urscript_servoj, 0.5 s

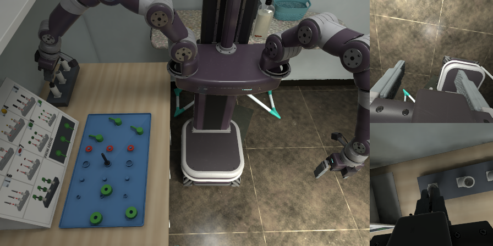R joints 84 28 17 83 -5 26 9, 114 -733 942, 0 -42 -91, -100 -1 0, 9. L joints 26 40 28 82 1 30 -27, 450 372 777, 0 0 -100, 0 -100 0, 94. Torso joints 642. Base. Camera 839 -182 1633, -59 0 -81, -1 100 1
servoj([1.4666, 0.4968, 0.3029, 1.4470, -0.0805, 0.4594, 0.1645]) # right
rq_move(231) # right
servoj([0.4546, 0.6926, 0.4886, 1.4277, 0.0127, 0.5318, -0.4655]) # left
rq_move(0) # left
set_torso([0.642])
set_base([0.000, 0.000, 0.0000])

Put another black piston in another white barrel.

servoj([1.4762, 0.6524, 0.2098, 1.2656, -0.0264, 0.7340, 0.1082]) # right
rq_move(239) # right
set_base([0.000, 0.000, 0.0004])
